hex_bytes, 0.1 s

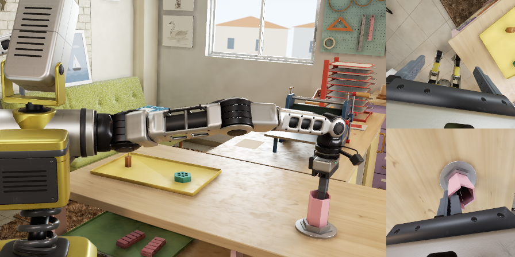R 387 474 1128, 0 100 0, -52 0 -85, 3. L -488 273 1390, 0 100 0, 98 0 19, 110. Base. Camera 569, 1 25 97, 100 -4 0

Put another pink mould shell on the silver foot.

8017FE818800800800F77800800800800800800000800800800
